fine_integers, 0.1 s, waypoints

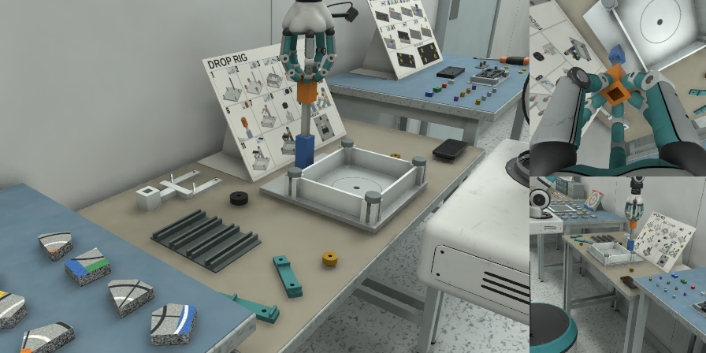R 583 -202 246, 0 -3 -100, -3 100 -3, 29, tips 0 -24 147, 20 -7 147, 13 18 146, -12 17 146, -22 -7 146. Base. Camera 36 642 471, 56 -71 -42, -79 -62 0
58275,-20210,24647,-411,31406,-410,2922,0,-2422,14682,2037,-690,14662,1281,1820,14613,-1245,1736,14624,-2169,-742,14574,0,0,0

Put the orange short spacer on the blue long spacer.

58380,-20187,22199,-413,31407,-416,1425,0,-604,13797,-257,-70,13363,1073,118,13814,-1045,36,13824,-71,-324,13374,-23,-19,4
